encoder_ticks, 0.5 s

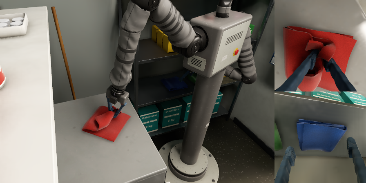R joints -32 8 -5 131 24 -84 34, 325 -241 142, 48 0 -88, 0 100 0, 124. L joints 4 136 -78 130 -56 1 -92, 160 601 345, 21 9 -97, -89 -41 -22, 8. Camera -480 994 1037, 61 -52 -60, -65 -76 0
1688,2142,1995,3541,2322,1096,2430,124,2092,3593,1159,3525,1407,2061,1005,8

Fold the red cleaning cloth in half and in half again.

1688,2142,1995,3541,2322,1096,2430,124,2091,3594,1159,3526,1406,2068,1003,26
